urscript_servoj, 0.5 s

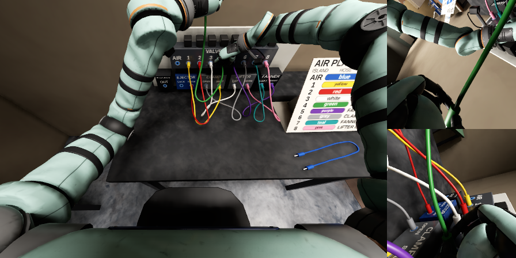R joints 110 40 -127 53 -7 52 52, 673 -125 173, 43 8 -90, -8 100 5, 2, tips 17 28 90, 15 48 91, 6 38 53. L joints 64 12 -18 109 35 -64 -49, 576 -31 426, 100 -4 8, 5 99 -11, 3, tips 15 -27 90, 16 -48 91, 5 -38 53. Torso joints 258. Base. Head 0 52. Camera 121 -1 519, 53 0 -85, 0 -100 0
servoj([1.9134, 0.6999, -2.2087, 0.9258, -0.1261, 0.9086, 0.9155]) # right
rq_move(248) # right
set_thumb([0.017, 0.028, 0.090]) # right
set_index([0.015, 0.048, 0.091]) # right
set_middle([0.006, 0.038, 0.053]) # right
servoj([1.1129, 0.2014, -0.3199, 1.9032, 0.6128, -1.1229, -0.8473]) # left
rq_move(245) # left
set_thumb([0.015, -0.027, 0.090]) # left
set_index([0.016, -0.048, 0.091]) # left
set_middle([0.005, -0.038, 0.053]) # left
set_torso([0.258])
set_base([0.000, 0.000, 0.0000])
set_head([0.0010, 0.9078])

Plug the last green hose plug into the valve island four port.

servoj([1.8960, 0.6806, -2.2039, 0.8783, -0.1269, 0.9210, 0.9099]) # right
rq_move(255) # right
set_thumb([0.016, 0.044, 0.080]) # right
set_index([0.018, 0.033, 0.082]) # right
servoj([1.1134, 0.2030, -0.3200, 1.8946, 0.6136, -1.1147, -0.8513]) # left
rq_move(255) # left
set_thumb([0.016, -0.035, 0.087]) # left
set_index([0.017, -0.042, 0.088]) # left
